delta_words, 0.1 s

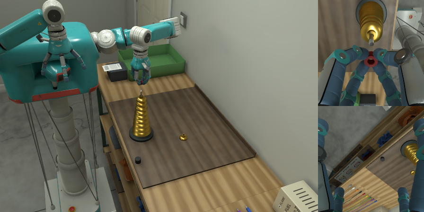R -335 544 945, 0 100 -1, 94 0 35, 126, tips 0 -73 123, 72 0 123, 0 72 123, -72 0 123. L -57 682 1101, 1 100 -1, -41 -1 -91, 12, tips 0 13 123, 13 0 123, 0 -12 123, -12 0 123. Base. Camera 998, 2 60 80, 100 -3 0

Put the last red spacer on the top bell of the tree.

R right 3 down 3 near 10 tipaway 0t500500500m500500500 L right 3 down 3 near 9 tipaway 0 close 12t500492496i486501492m500514493r511500494 B499500500
